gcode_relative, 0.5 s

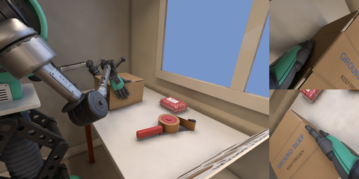R 502 84 154, 32 84 -44, 38 -54 -75, 49, tips 87 86 69, 28 145 95, 5 154 102, -18 145 97, -39 123 86. L 510 210 102, 12 -89 -44, -42 -45 79, 31, tips 56 -104 74, 27 -145 95, 4 -155 99, -20 -145 96, -40 -123 85. Base. Camera 40 -647 435, 61 72 -34, 77 -64 1

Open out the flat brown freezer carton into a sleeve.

T1 G91 G1 X0.6 Y1.2 Z-2.0 A0.0 B0.0 C0.0 S36.0
T1 M100 (thumb) -21.0 3.3 1.9
T1 M100 (index) -0.2 -0.8 0.3
T1 M100 (little) -1.4 2.1 -5.3
T2 G91 G1 X-1.4 Y-19.1 Z76.4 A0.0 B0.0 C0.0 S28.9
T2 M100 (thumb) -0.5 -0.1 -0.1
T2 M100 (index) -0.3 2.0 1.7
T2 M100 (middle) 0.9 2.7 4.4
T2 M100 (ring) 1.6 2.0 2.8
